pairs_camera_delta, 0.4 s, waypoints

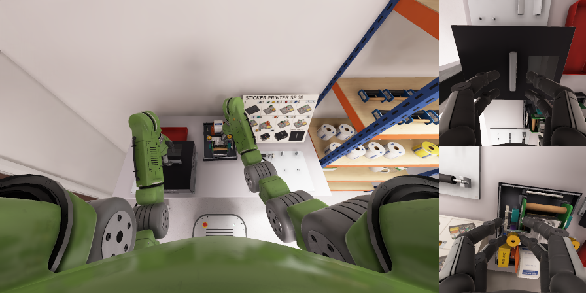R 60 -43 846, 0 50 87, -98 18 -10, 32, tips 18 -24 146, 18 24 146, -18 19 148, -18 -18 148. L -253 48 713, 0 50 87, 0 -87 50, 46, tips 18 31 147, 18 -31 146, -18 -31 147, -18 31 146. Base. Head 0 60. Camera 826, 0 -50 -87

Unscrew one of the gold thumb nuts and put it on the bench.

R: position x=+4 y=-1 z=+1 rotation rx=-0.1 ry=-9.5 rz=-16.0 grip=-1 thumb thumb_x=+0 thumb_y=+0 thumb_z=+0 index index_x=+0 index_y=-1 index_z=+0 middle middle_x=+0 middle_y=-8 middle_z=-2 ring ring_x=+0 ring_y=+11 ring_z=-4 | L: position x=+0 y=+0 z=+0 rotation rx=+0.0 ry=-0.1 rz=+0.0 grip=+1 thumb thumb_x=+0 thumb_y=+0 thumb_z=+0 index index_x=+0 index_y=-1 index_z=+0 middle middle_x=+0 middle_y=-1 middle_z=+0 ring ring_x=+0 ring_y=+0 ring_z=+0 | base forward=+0 left=+0 turn_left=+0.0
